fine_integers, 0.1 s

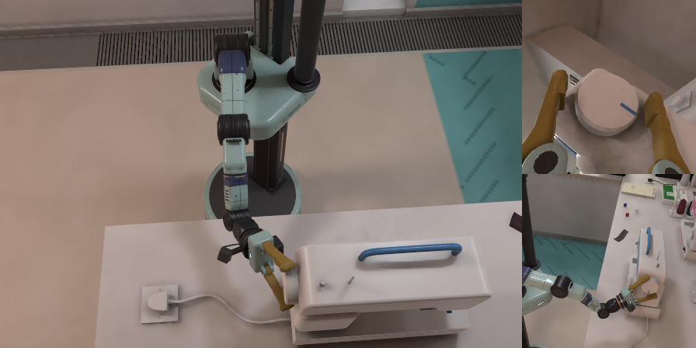R 412 467 236, 29 86 41, 32 32 -89, 100. Camera 620 578 1164, -35 -30 -89, -66 75 0
41226,46729,23616,-11559,694,-4638,10000

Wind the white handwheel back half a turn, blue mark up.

41237,46717,23621,-11562,699,-4644,6000
